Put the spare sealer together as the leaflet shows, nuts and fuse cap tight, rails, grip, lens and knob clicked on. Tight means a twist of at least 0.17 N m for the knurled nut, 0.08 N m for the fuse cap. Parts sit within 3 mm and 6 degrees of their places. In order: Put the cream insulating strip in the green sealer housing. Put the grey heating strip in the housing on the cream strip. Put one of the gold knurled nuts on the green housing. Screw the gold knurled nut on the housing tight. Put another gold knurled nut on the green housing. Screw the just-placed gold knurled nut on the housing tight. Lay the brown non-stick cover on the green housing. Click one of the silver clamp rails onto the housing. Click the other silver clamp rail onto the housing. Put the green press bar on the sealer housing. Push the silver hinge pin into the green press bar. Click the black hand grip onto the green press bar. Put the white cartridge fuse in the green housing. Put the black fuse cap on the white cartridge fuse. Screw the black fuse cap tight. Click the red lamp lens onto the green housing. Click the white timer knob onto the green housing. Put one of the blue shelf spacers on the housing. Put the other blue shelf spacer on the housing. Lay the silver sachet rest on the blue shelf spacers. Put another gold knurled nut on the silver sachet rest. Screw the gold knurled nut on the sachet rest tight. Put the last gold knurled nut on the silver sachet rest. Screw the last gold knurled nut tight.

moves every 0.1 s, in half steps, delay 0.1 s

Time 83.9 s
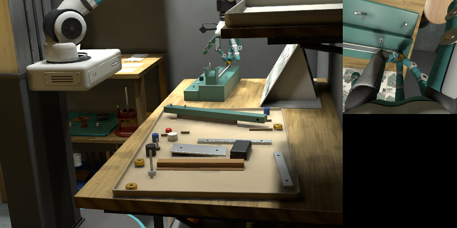C517 R551581723501600500592499540011t500486647i613464629m508512647r493510645l387463629e471478673

R496508500500608500500
R496508500500608500500r498503503
R496508500502608499500t500499500r497504503
R496508500502606499500
R496508500501606502500r497504503
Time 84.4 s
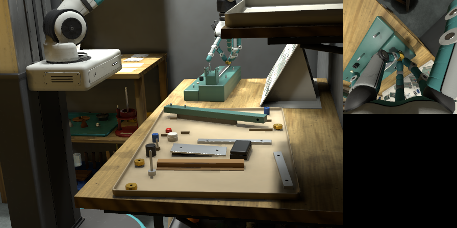C517 R551581722501600500578499437011t500486647i613464629m508511646r493510646l387463629e471478673

R496508500501608502500
R496508500502608499500r496504503
R496506500502580499500r495504504
R496498500500502500500
R496490500500430500500
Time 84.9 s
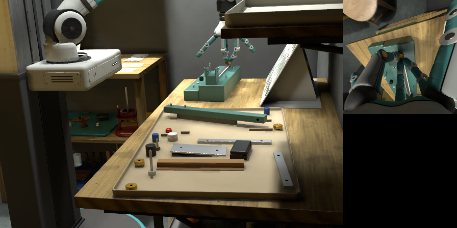C517 R551581723500600500508500400012t500485647i613464629m509511646r494511646l387463629e471479673

R496490500500400500500r495504503
R497492497500396500500r499500500
R499496496500396500500r502498498
R499498498500396500500
R497498499500396500500r502498498
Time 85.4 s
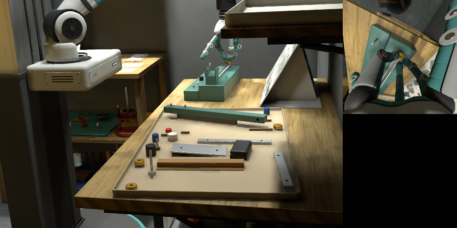C517 R551579723500600500579499439014t500485647i613464629m508511646r490513649l387463629e470478672

R497496499500396500500
R497496499500396500500
R497498499500396500500
R497502499500396500500
R497508499500396500500
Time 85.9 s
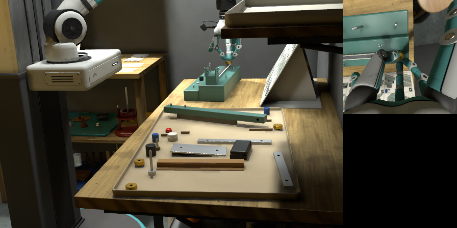C517 R551579723500600500591500542012t500485647i613464629m508511646r491512647l387463629e470478672

R499514498500410500500
R499512498500484500500
R496508500498562501500
R493508498498598501500t500501500
R495508498501606502500r498502502
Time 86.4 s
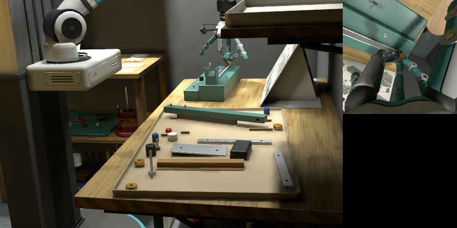C517 R551581723501600500577499563011t500486646i613464629m508511646r493510645l387463629e471479673

R495508498501608502500
R495508498501608502500r497502503
R495508498501606502500
R495508498501606502500
R493508498500608500500r496502503
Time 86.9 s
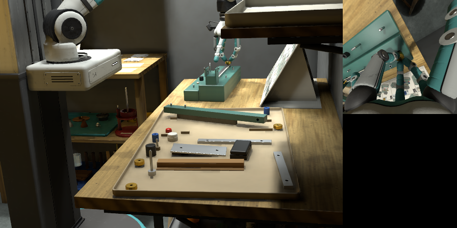C517 R551581722500600500592500461011t500486647i613464629m509511646r494511645l387463629e471479673

R494508500500608500500
R494508500501606502500r495503503
R496508500501606502500r495502503
R496508500502602499500r494502503
R496502500502536499500
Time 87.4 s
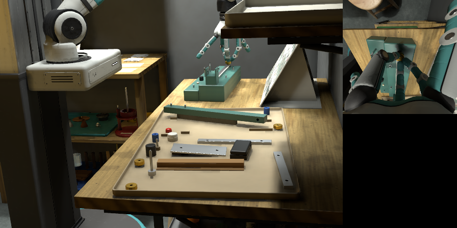C517 R551581722500600499518499402011t500486647i613464629m509511646r494511646l387463629e471479673

R494492500500452500500r493502503
R494490500500408500500r492502503
R497490499500398500500r498500501
R499494496500396500500r503499499
R499498498500396500500r504498498
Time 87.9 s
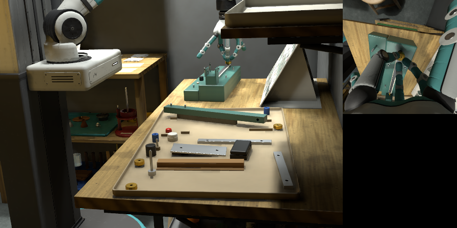C517 R551579723500600500567499426014t500486647i613464629m509511646r488513649l387463629e470478672

R497498499500396500500
R497498499500396500500
R497498499500396500500
R497498499500396500500
R497498499500398500500
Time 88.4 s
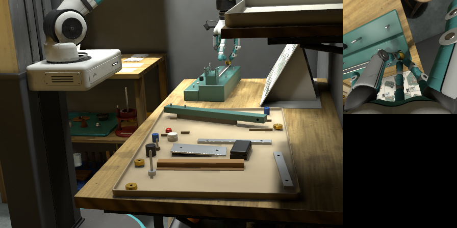C517 R551580723501600500599499515012t500486647i613464629m508511646r491511647l387463629e470478672

R497496499500430500500
hold
R499498498500496500500
hold
R497498499500498500500
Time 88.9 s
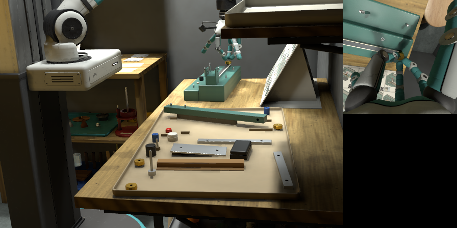C517 R551579723500600500584500554012t500486647i613464629m509511646r491511647l387463629e470478672

R497504499500464500500
R497514499500424500500
R497514499500456500500
R497508499500536500500r501501500
R497508497500590500500t500499500
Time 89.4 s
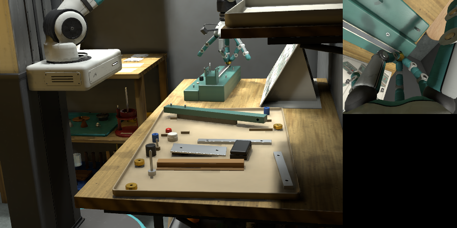C517 R551581723500600500567500575011t500487646i613464629m509511646r491510646l387463629e471479672

R497508497500606500500m499501500
R496508500500606500500m498502501
R496508500501606502500
R495506498501608502500
R495506498500608500500t500497502r497498501
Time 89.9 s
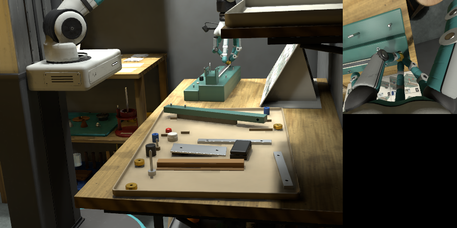C517 R551581723501600500600499498011t500487645i613464629m509511647r494513646l387463629e471479673

R495506498500608500500r496498501
R495506498501608502500m499500499r495498501
R495508498501606502500m499499499
R496506500500606500500t500497502r495497501
R496506500500608500500r494497501
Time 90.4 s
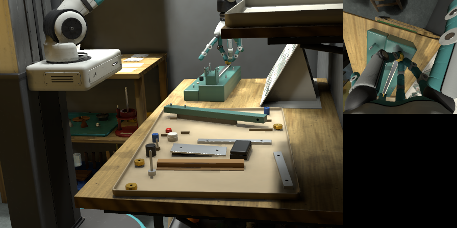C517 R551581722500600500553500415012t500487646i613464629m509512647r495513646l387463629e471479672

R496502500500568500500t500497502m499500500r494497501
R496494500500484500500
R496488500500422500500r496498500
R497488499500400500500t500499500r499500500
R497492499500396500500t500501499r503502500
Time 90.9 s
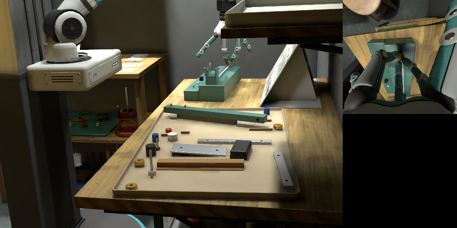C517 R551580723500600500535500406014t500484648i613464629m508512647r488509647l387463629e470478672

R497496499500396500500t500502499
R497498499500396500500
R497498499500396500500
R499498496500396500500
R499498496500396500500
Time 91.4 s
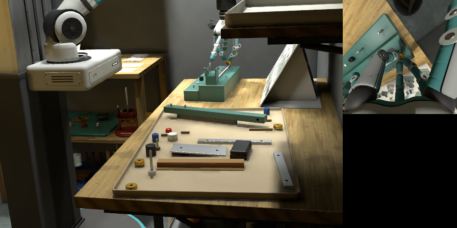C517 R551579723500600500598500478013t500486647i613464629m508512647r491511647l387463629e470478672

R497498499500396500500
R497502499500396500500
R497510499500394500500
R497514499500422500500
R497510499500502500500
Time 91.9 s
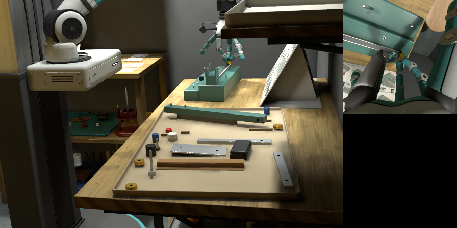C517 R551581723500600500571500570013t500486647i613464629m508512647r491512647l387463629e471478672

R497508499500572500500r501501500
R497508499498600501500r501501500
R495508498498606501500
R495508498500608500500t500499500
R497508497502608499500r498500501
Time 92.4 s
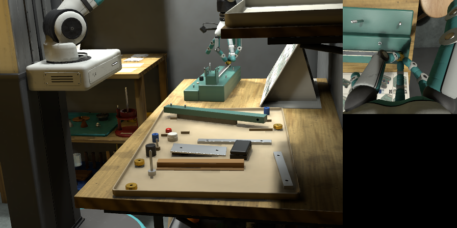C517 R551581723500600500599500516011t500488646i613464629m510510646r494512646l387463629e471479673

R497508497500608500500m497503500r497498500
R497506497501608502500t500497501
R495506498501608502500m498503501
R495506498500608500500t500497502r495497501
R495506498500606500500t500497502r495497501
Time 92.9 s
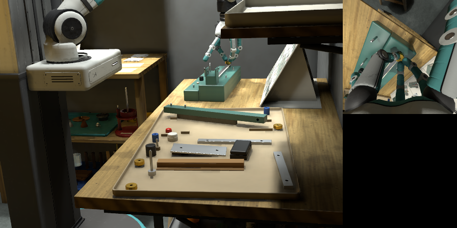C517 R551581723500600500567500426011t500487645i613464629m509511646r493513646l387463629e471479673

R496506500500606500500m498502500
R496504500500594500500m499500500
R496498500500520500500r496498501
R496490500500440500500m500499500r496498501
R496488500500404500500m501499499
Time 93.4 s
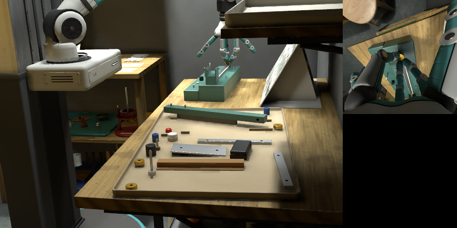C517 R551581722500600500519500402013t500485647i613464629m507513647r490510647l387463629e471478672

R497490499500396500500t500501500r501501500
R497494499500396500500r503502499
R499496498500396500500
R499498498500396500500t500501499
R497498499500396500500
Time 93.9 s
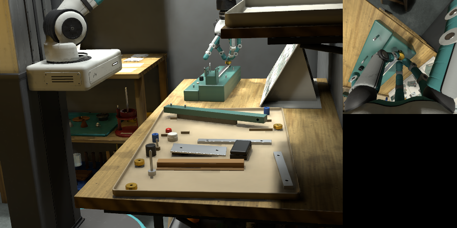C517 R551579723500600500592500461013t500486647i613464629m508512646r491511646l387463629e470478672

R497498499500396500500
R497498499500396500500
R497498499500402500500
R497498499500440500500
R497498499500480500500
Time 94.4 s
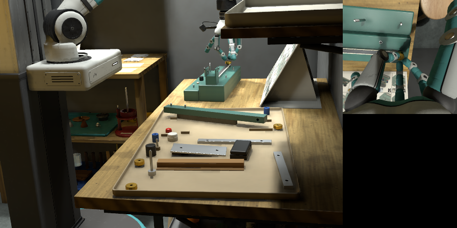C517 R551580723500600500589500546012t500486646i613464629m508512646r491511646l387463629e470478672

hold
hold
Rt500497500m501502500r499502500
Rt500494500m504505500r497505500
Rt500491500m505507500r495508500
Rt500492500m505506500
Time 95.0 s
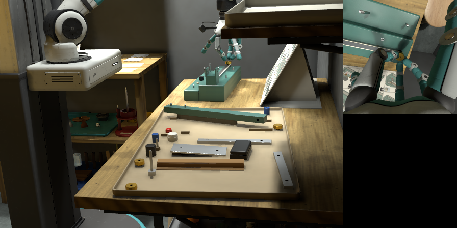C517 R551580723500600500584500553018t500482646i613464629m510514646r490514646l387463629e470478672

Rm503504501
hold
hold
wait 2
R499500496500510500500
R499506496500518500500
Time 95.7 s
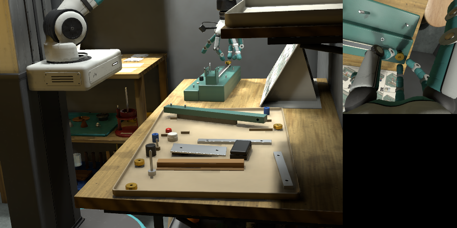C517 R551580723500600500585500553032t500476646i613464629m514519647r486519646l387463629e471478672

R497514499500512500500
R497520499
R497512499
R497502499
hold
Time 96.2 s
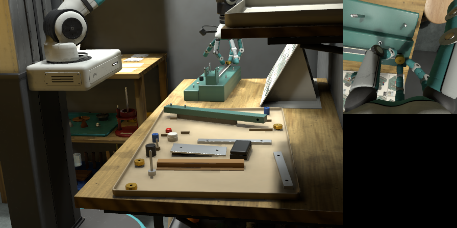C517 R551584723500600500589500546032t500476646i613464629m514519647r486519646l387463629e471479673

hold
Rt500503500m498497500r502498500
Rt500504500m497495500r503496500
Rt500504500
Rt500504500m496495499r503496500
Rt500504500m496495499r503496500
Rt500504501m499499500r500499500
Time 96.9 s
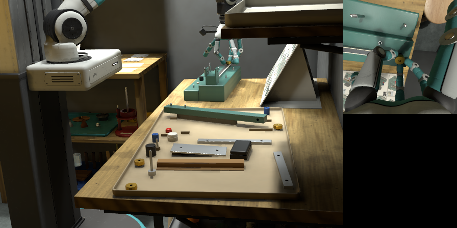C517 R551583723500600500589500546022t500481646i613464629m511515647r489516647l387463629e471479673

Rt500501500m499499499r501499499
Rt500508495i499500501m494492495r505493495l502501502
Rt500516490i497501503m489486490r511486491l506502505
Rt500521485i495501505m486481486r514482487
Rt500520487i494502505l506502505
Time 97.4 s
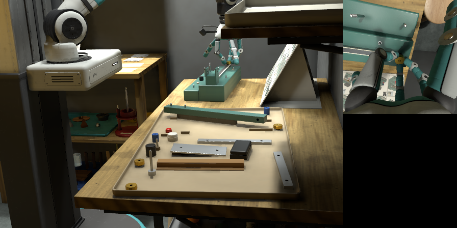C517 R551584723500600500589500546018t500484646i611464631m510513647r490514646l392465633e471479673

Ri494502505m487483487r513483488l506502505
Ri494502505m486483487l506502505
Ri494502505l506502504
Ri494502504l506502504
Ri494502504l506502504
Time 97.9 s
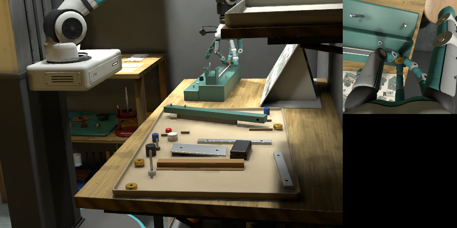C517 R551584723500600500589500546017t500484645i602467638m510513647r490514646l400468639e471479673

Ri493502504r513484488l507502504
R499496496i493502504l507502504
hold
Ri494502503l505502502
hold
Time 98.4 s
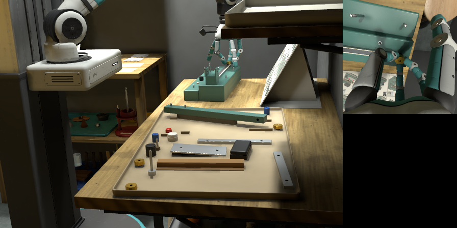C517 R551584723500600500589500546017t500484645i593470643m510513647r490514646l408470644e471479673

hold
R497494497500518500500
R497494497500536500500
R497496497500546500500
R497496499500552500500i499500501m483484486
R497494499500552500500
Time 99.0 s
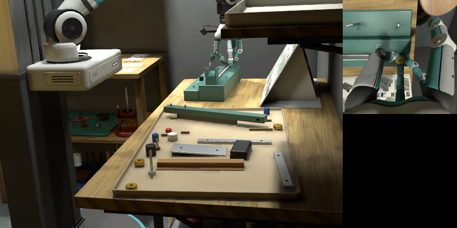C517 R551584722500600500598500521018t500484645i590471644m513512647r492515646l411471645e471479673

R497494499500548500500m481486486
R497496499500544500500
R497496499500538500500
R497494499500534500500m480486486r509482489
R497496499500532500500
